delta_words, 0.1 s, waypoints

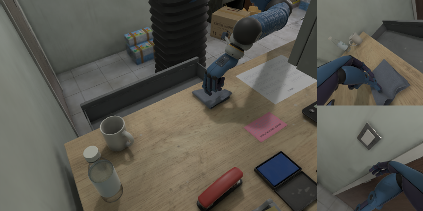R -611 260 1112, 0 100 0, -87 0 -49, 116, tips 15 -27 139, 23 111 142, 6 111 142, -11 112 137. L 164 578 644, 2 100 1, 87 -2 49, 15, tips 16 -19 145, 15 -64 143, 6 -34 80, -9 -32 70. Camera 777, -6 71 71, 100 9 0

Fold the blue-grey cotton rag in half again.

R down 1 near 3 tipaway 0 L left 43 up 4 near 11 tipaway 3 tipright 5 open 1t498500500i500500500m501500500r500500499
